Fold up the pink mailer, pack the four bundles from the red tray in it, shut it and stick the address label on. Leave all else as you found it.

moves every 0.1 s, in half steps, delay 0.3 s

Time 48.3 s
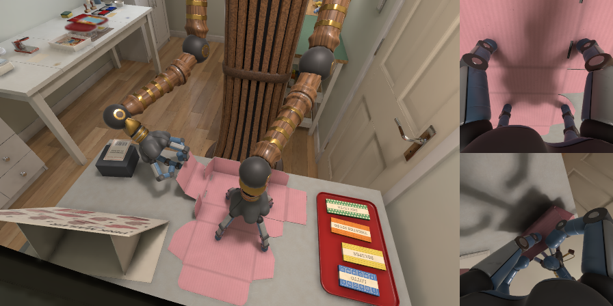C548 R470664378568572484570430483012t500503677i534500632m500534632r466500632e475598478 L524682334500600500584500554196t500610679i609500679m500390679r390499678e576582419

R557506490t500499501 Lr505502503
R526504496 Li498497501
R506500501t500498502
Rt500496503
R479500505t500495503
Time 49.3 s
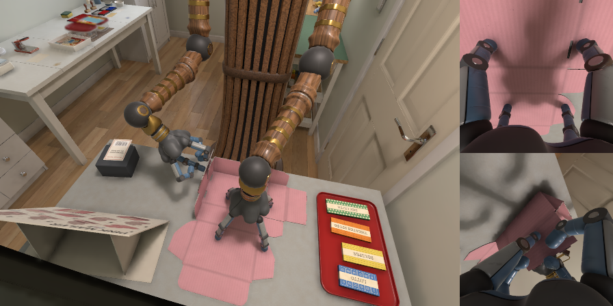C548 R479662376567572484570431483016t500499680i534500632m500534632r466500632e475599480 L524682334500600500584500554196t500610679i609500679m500391679r390499679e576582419

R418500518503504503500 L506448509t500497501m503502500r505502501
R443476512508512507500 L512420508t500502500i501501500m499500500r499500500
R471460506515518511500 L523410520498500502500t500504499i502502499m497498499r496499499
R496450501517522513500 L537412531499502504500r495499499
R517444494518524515500 L555428543497504507500t500502499i501502499r497499499
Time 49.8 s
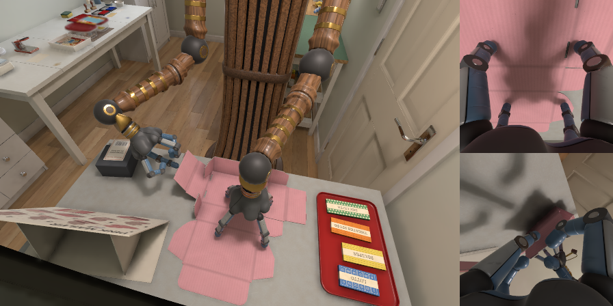C548 R455663381567572483570431480015t500499679i534500632m500534632r466500632e472597474 L524675335500600500584500554194t500606680i608497680m503393680r396501680e579586424

R530442489518526515500 L572452558494506511500i500501500
R546440486518524517500 L580470568493508516500
R564438484518520519500 L581476570493508516500
R578436481518518519500 L579482573491508516500
R581434478518518519500 L575490580491510514500
